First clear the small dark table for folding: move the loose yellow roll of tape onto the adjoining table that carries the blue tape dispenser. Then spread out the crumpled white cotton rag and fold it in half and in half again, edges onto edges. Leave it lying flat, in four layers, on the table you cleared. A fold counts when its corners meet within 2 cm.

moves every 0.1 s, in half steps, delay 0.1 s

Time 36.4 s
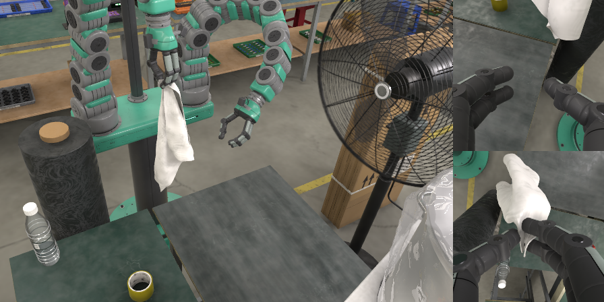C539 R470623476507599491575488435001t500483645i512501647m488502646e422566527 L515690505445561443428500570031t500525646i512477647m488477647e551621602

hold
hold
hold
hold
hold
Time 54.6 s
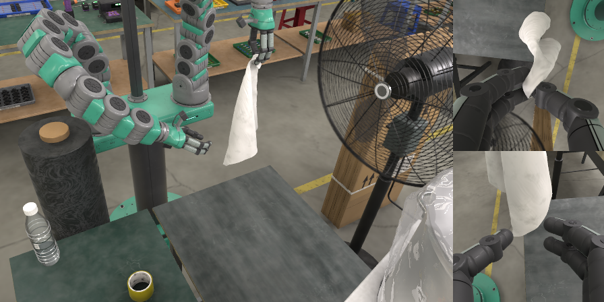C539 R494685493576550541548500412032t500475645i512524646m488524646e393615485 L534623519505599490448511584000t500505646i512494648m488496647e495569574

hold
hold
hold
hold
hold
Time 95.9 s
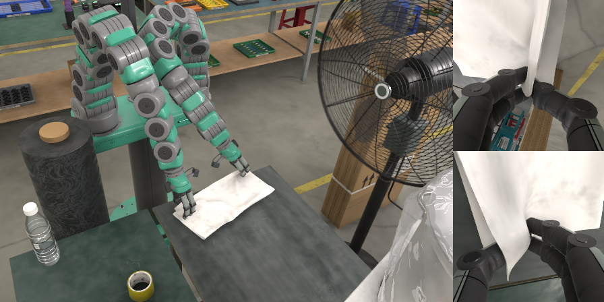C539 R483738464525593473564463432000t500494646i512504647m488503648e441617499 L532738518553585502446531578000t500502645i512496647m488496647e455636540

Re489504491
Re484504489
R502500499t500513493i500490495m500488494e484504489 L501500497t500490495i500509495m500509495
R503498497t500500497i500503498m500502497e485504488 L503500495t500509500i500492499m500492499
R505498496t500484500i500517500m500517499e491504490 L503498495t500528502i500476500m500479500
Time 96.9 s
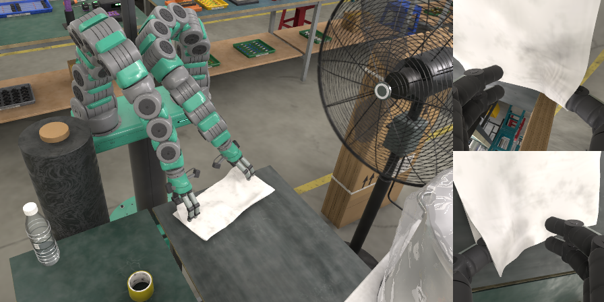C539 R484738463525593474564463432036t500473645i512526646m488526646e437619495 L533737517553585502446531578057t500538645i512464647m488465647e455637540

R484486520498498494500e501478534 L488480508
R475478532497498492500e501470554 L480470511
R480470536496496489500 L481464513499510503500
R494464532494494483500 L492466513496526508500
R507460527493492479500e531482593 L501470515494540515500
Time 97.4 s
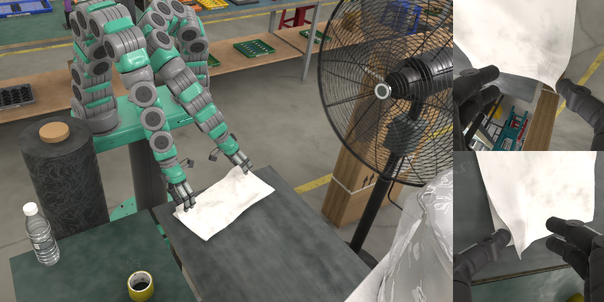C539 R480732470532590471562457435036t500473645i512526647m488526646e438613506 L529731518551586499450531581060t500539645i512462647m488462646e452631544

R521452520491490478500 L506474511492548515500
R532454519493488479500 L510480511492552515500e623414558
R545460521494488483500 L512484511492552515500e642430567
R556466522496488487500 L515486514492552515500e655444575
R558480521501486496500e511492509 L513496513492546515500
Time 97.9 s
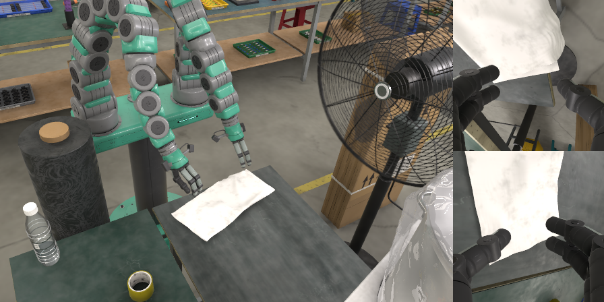C539 R488721476550581469559442444036t500473645i512526647m488526646e444610527 L531725521533591475484532593061t500539645i512462647m488461646e480608557

R551492519506484504500e503486478 L511500509494540513500
R547498514508484510500e502486461 L510502505493538511500
R554496512506482513500e530496490 L511504507493538511500
R568496515506480513500e564510523 L512508511494540513500
R573502522508480516500e576520534 L515508512494542515500
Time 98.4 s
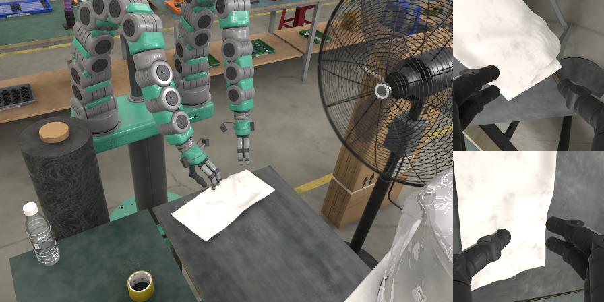C539 R503719480548585481570449451036t500473645i512526647m488526646e448607524 L533725523511592461514537592061t500539645i512462647m488461646e514604575

R584502525510478518500e575526522 L515510514493550517500
R595500527510476518500e574530507 L516512516492556520500
R599504532513474519500e566530484 L518512515490558520500
R597504533513472519500e560528459 L520512515490558520500
R590504529509470520500e556528452 L515520514487548519500
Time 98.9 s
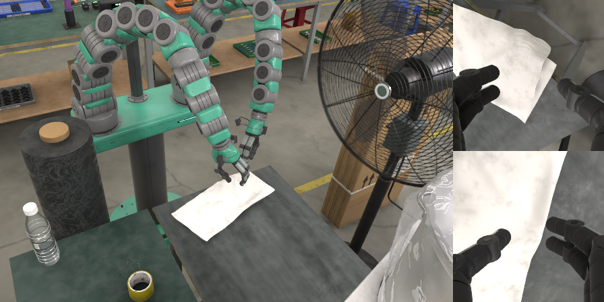C539 R523720487536593495586465462036t500473645i512526647m488526646e468614530 L536727526481588457544547577061t500539645i512462647m488461646e545615593

R583508529505466522500e556534452 L511528513484534520500
R580510531501462521500e561540461 L504542511480516521500
R576516534494460521500e566546472 L503554509476500523500
R573520535492458521500e572554481 L499556509476494523500e547614565
R565520531490460522500e572558489 L499554509478492522500e535606554
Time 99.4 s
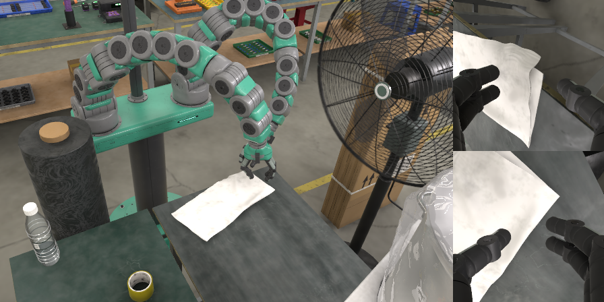C539 R546722497513599504599487494036t500473645i512526647m488526646e484624520 L538737530454572449549569553061t500539645i512462647m488461646e565639608

R554518524492466520500e566556497 L498546507481494519500e525592542
R542514520492472515500e553552501 L499538504484494516500e516578535
R528510514495482510500e534542501 L499524503489496510500e508550523
Re515520501
R504502501500498500500
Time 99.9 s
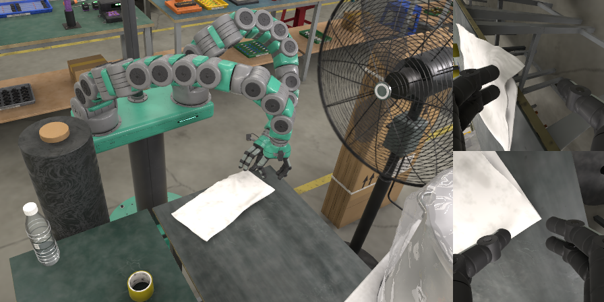C539 R557726502498600499598502519036t500473645i512526647m488526646e499638519 L537747531448557437536582544061t500539645i512462647m488461646e571661619

hold
hold
R478508505
R457518510501500497500
R443522513501500496500
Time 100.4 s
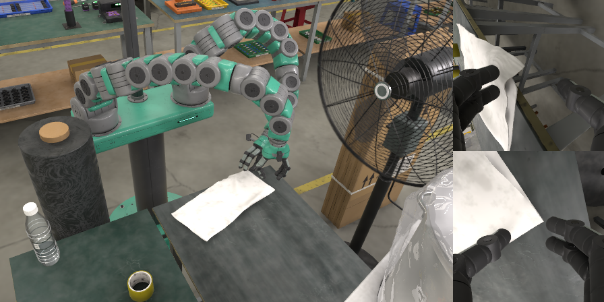C539 R555727503499600499598501520036t500473645i512526647m488526646e499638520 L537747531448557437536582544061t500539645i512462647m488461646e571662619

R442524511501500496500
R449526511501500497500
R458524507501500497500
R470528506
R481532506
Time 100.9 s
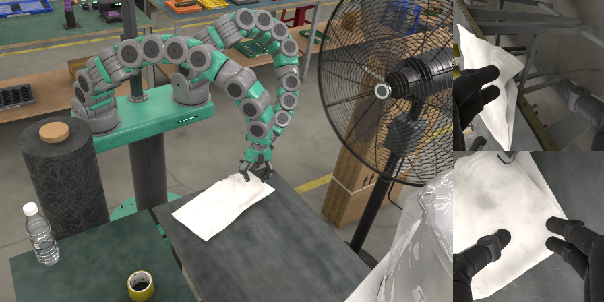C539 R541734505502600501598498519036t500473645i512526647m488526646e492630527 L537747531448557437536582544061t500539645i512462647m488461646e571662619

R491530503
R494526502
R496516501
R498506501
hold
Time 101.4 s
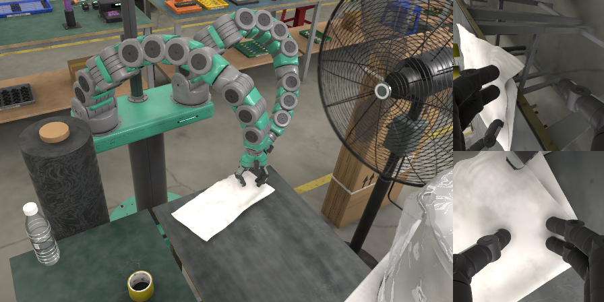C539 R539740506502600500598498519036t500473645i512526647m488526646e492632528 L537747531448557437536582544061t500539645i512462647m488461646e571662619

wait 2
R500502500
R500504500
R500504500
R503504497500502500500
R507502496500504500500
R512502492500506500500
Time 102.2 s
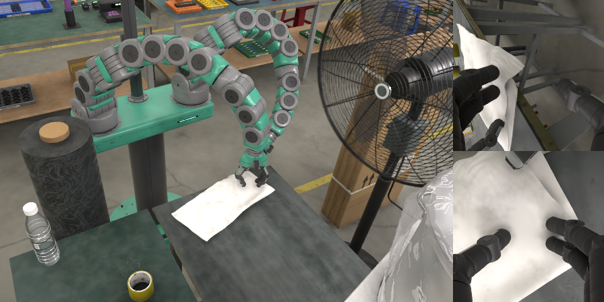C539 R539740506502600500598498519036t500472645i512526646m488526646e492633528 L537747531448557437536582544061t500539645i512462647m488461646e571662619

R514504491500506500500t500501500
R512502492500506500500
R513504494
R513504494500504500500
R512502492500506500500
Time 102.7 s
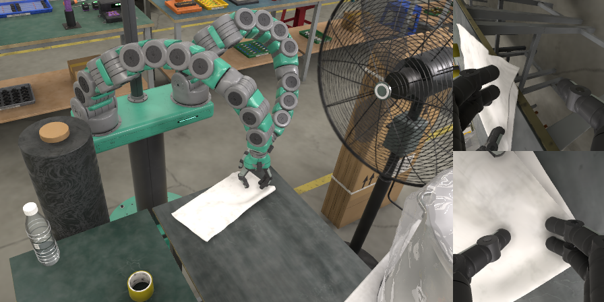C539 R543741504502600500599498514036t500472645i512525646m488526646e494635525 L537747531448557437536582544061t500539645i512462647m488461646e571662619

R510502492t500502500
R507502496499502498500i500503501
hold
Rt500502500
Ri500503501
L498498494t500494500i500505500m500506500
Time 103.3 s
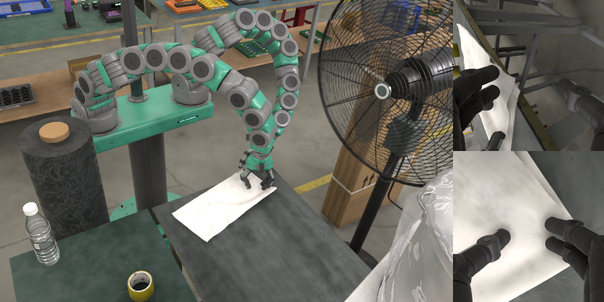C539 R544740503501600501599499511036t500472645i512525646m488526646e495636523 L537747531448557437536582544061t500539645i512462647m488461646e571662619

R506502500499502498500i500504501 L492496482t500490500m500511500e501490478
R508502499t500503500 L487492473t500495500i500505500m500506500e501486466
R511504501499502498500 L484492472t500495500i500505500m500505500e501484464
R511504501499502498500 L483492474t500497500i500505500m500503500e498486469
R509504501 L482494478t500499500i500501500m500501500e498490475
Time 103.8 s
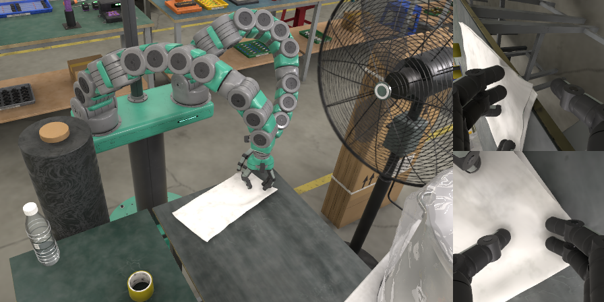C539 R545740503501600500600498510036t500472646i512526646m488526646e495636523 L534745525448557437536582544046t500531645i512468647m488470646e571659613

R507504502500502500500 L487496487t500495499i500504499m500504500e497494484
Lt500499500i500502500m500501500e498498494
L499500498t500496500i500503500m500502500
Lt500501500i500501500m500500501
Lt500501500
Rt500501500
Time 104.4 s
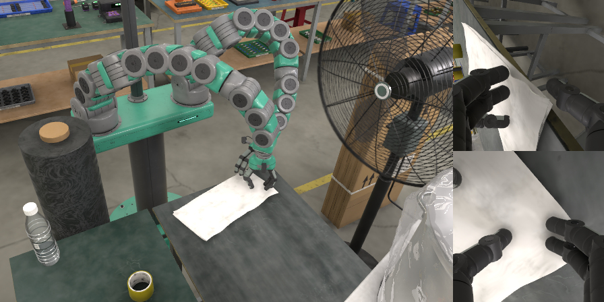C539 R546740503502600500600498509035t500474646i512526647m488526646e496637523 L532745523448557437536582544039t500528645i512472646m488472647e571658609

Lt500498500i500502500m500503499
L503500501t500496500i500504500m500506499
L503498503499500498500t500496500i500504500e502494499
Rt500500499i500503501 L503498503t500496500i500504500m500505500e503490497
L503498503t500496500i500504500m500504500e503490495
L503498503t500496500i500504500m500504500e503494497
L504496501t500496500i500504500m500504500
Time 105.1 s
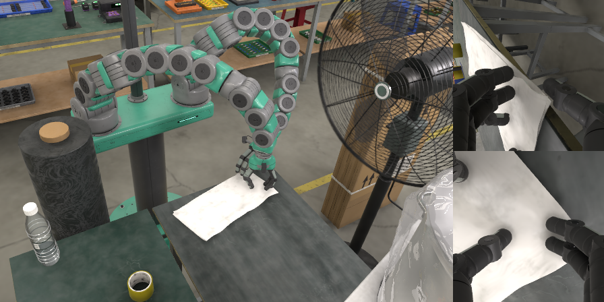C539 R546740503502600500600498509035t500474645i512526647m488526646e496637523 L533744523448558437537582544028t500523645i512477646m488479646e571656609

L504496501t500496500i500504500m500504500
L503498501t500496500i500504500m500504500
Rt500500501 L503498503t500496500i500504500m500504500
Rt500499501 L503498503t500496500i500504500m500504500
L503498503t500496500i500504500m500504500
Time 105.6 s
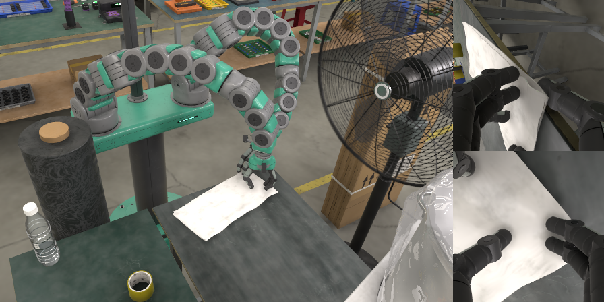C539 R546740503502600500600498509035t500473645i512526647m488526646e495637523 L534743524448558437537582544016t500517645i512483646m488485646e571655609

L503500503t500496500i500504500m500504500
L503500503t500496500i500504500m500504500
L503500501t500496500i500504500m500504500
L503498501t500496500i500504500m500504500
L503498503t500496500i500504500m500505500
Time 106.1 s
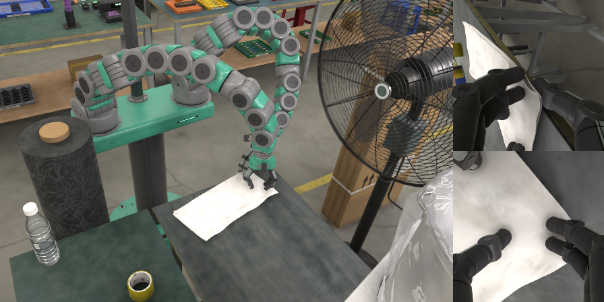C539 R546740503502600500600498509035t500473645i512526647m488526646e496637523 L534743525448558437537582544005t500511645i512489646m488490646e571655610

Lt500496500i500505500m500505500
Lt500495500i500505500m500506499
Rt500499500 Lt500494500i500506500m500508499
Lt500498499i500507499m500504498
Li500508499
Lt500492497i500506497m500508497
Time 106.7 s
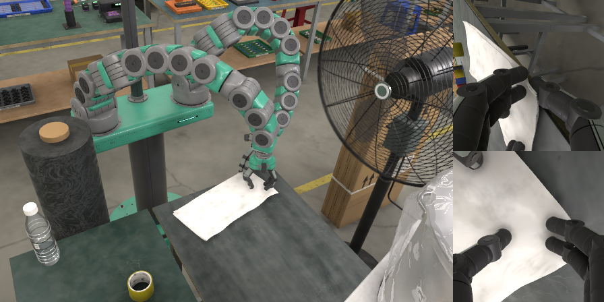C539 R546740503502600500600498509035t500473645i512526647m488526646e496637523 L535743525448558437537582544001t500509647i512492648m488491649e571655610

Lt500486494i500509495m500512495
Lt500481491i500513493m500517493
Rt500498501i500504501 L502502499t500481490i500514493m500518492
Lt500482491
hold
hold
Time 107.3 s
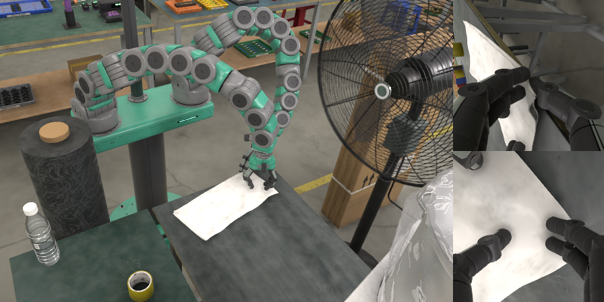C539 R547740503502600500600498509036t500473646i512526647m488526646e496637523 L535743525448557437537582544000t500507646i512494647m488490648e571655610

hold
R500490500
R502474499
R515466495500496500500t500500499i500500499
R530466490501494502500t500501499i500497499
R546476485499490504500
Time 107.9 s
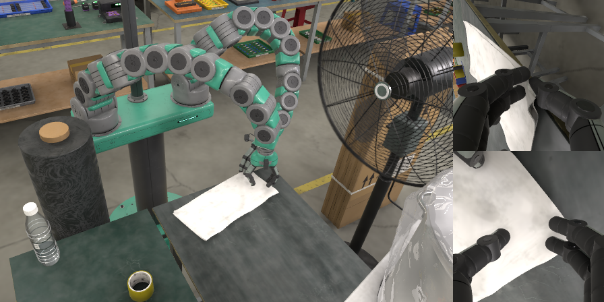C539 R548735502501600500599499510038t500472646i512529647m488526646e495635523 L535743525448557437537582544000t500507646i512494647m488490648e571655610

R554488484499488504500
R550494486499488503500
R538498487501492502500
R521498493500496500500
hold
